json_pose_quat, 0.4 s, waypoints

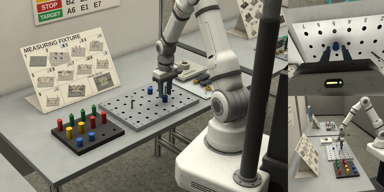R 456 -222 63, 0 0 -100, 26 97 0, 37. Camera -390 1185 949, 49 -72 -48, -83 -56 0
{"arm": {"position": [0.456, -0.222, 0.063], "rotation": [0.001, -0.129, -0.992, -0.002], "gripper": 0.037}}

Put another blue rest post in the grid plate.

{"arm": {"position": [0.468, -0.155, 0.115], "rotation": [0.000, -0.129, -0.992, -0.003], "gripper": 0.039}}
